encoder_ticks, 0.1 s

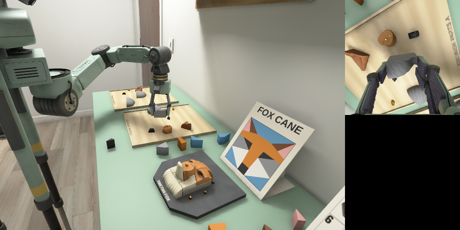R joints -49 105 75 119 -111 -95 -123, 612 -97 933, 0 0 -100, -75 66 0, 57. Torso joints 611. Base. Camera 216 -781 1311, 50 74 -45, 83 -55 2
1494,3245,2898,3405,788,964,654,57,611,0,0,2048

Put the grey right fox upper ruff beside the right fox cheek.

1561,3254,2875,3383,771,942,752,48,611,0,0,2048
